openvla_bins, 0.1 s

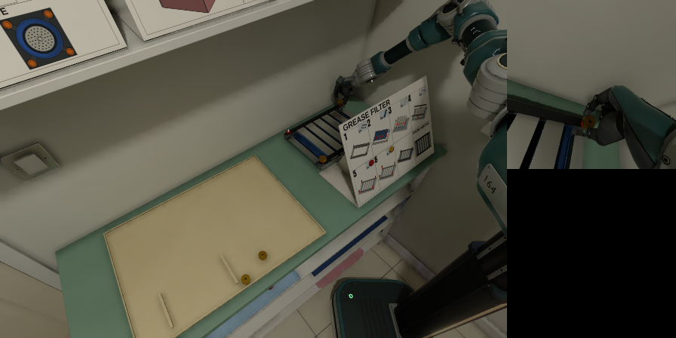R 391 -308 1198, 7 64 76, -31 -71 63, 6, tips 5 30 124, 25 59 125, 7 44 69, -10 41 62, -22 41 56. Base. Camera 1649, -7 -65 -76

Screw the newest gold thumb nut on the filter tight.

128 128 128 128 128 128 0 129 128 128 126 129 128 128 128 128 128 128 128 128 128 128 128 128 128
